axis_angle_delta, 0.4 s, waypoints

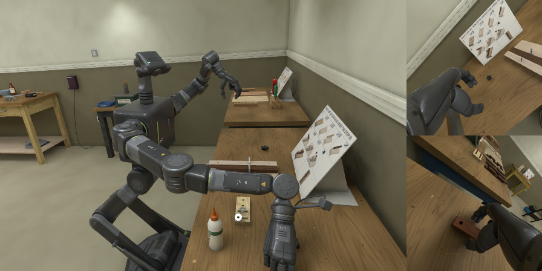R 629 -497 883, 0 -1 -100, -4 -100 1, 52, tips 15 13 124, 24 81 126, 6 80 125, -10 40 66, -21 39 60. L 349 311 1161, 0 0 -100, -100 7 0, 49, tips 15 -15 125, 23 -79 125, 6 -79 125, -10 -40 66, -21 -39 60. Base. Camera 593 -993 1466, -28 89 -37, 96 27 -7

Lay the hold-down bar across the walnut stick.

right position: 0.0 0.0 -0.7; rotation: -0.18 -0.84 0.51 0.3; gripper: 5.1; thumb: 0.0 0.2 0.0; index: 0.0 -0.2 0.0; middle: 0.0 -0.2 0.0; ring: 0.1 0.0 0.0; little: 0.0 -0.1 0.0
left position: 0.0 0.0 0.0; rotation: -0.16 -0.94 -0.29 0.4; gripper: 4.9; thumb: 0.0 0.0 0.0; index: 0.0 0.0 0.0; middle: 0.0 0.1 0.0; ring: 0.0 0.0 0.0; little: 0.0 0.0 0.0
base: 0.0 0.0 0.0
